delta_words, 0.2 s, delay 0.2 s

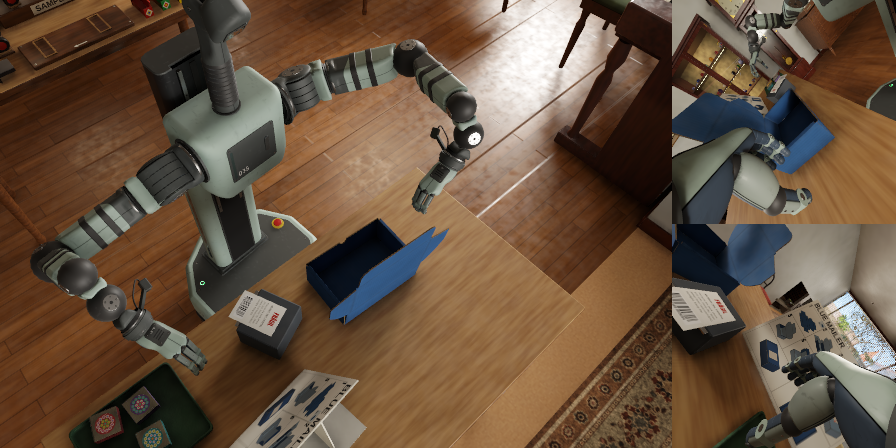R -303 1085 367, 15 98 -15, 91 -20 -36, 76, tips 13 -5 105, 18 84 106, 3 84 105, -10 84 102. L 238 1098 781, -6 100 -6, 68 9 73, 44, tips 13 -10 104, 18 -68 105, 4 -67 105, -11 -68 102. Base. Camera 2017, 1 84 54, 100 -1 0

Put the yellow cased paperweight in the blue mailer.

R left 60 down 4 near 40 cw 16 tipleft 1 close 1t500500500i500500500m500500500r500501500 L down 1 close 1t500501500i500500500m500500500r500499500 B500500500
